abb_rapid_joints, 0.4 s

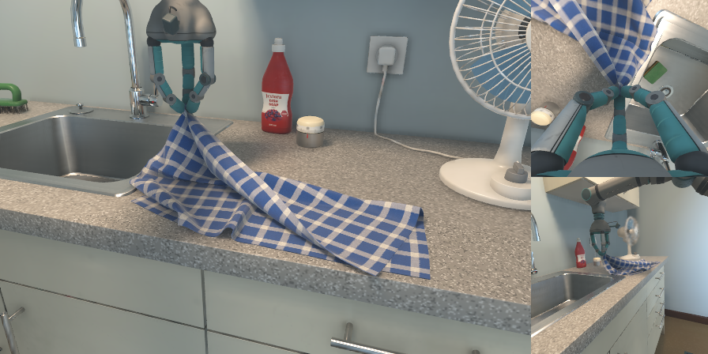R joints -9 33 8 58 0 81 -69, 691 43 1036, 0 0 -100, 20 98 0, 2, tips 0 -11 180, 11 6 180, -8 5 180. Camera 11 -316 1202, 88 26 -39, 29 -96 1
MoveAbsJ [-9.4,32.9,8.5,57.6,0.1,81.2,-69.0], vmax, fine, tool0;
g_MoveTo 2.2;
Set_thumb [0.0,-11.0,179.9];
Set_index [10.8,6.3,179.9];
Set_middle [-7.8,4.8,180.4];

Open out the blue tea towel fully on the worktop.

MoveAbsJ [-9.4,42.6,7.9,50.2,-0.4,77.6,-82.4], vmax, fine, tool0;
g_MoveTo 0.0;
Set_thumb [0.0,4.4,171.3];
Set_index [-6.8,-3.7,168.1];
Set_middle [11.4,-6.9,167.6];
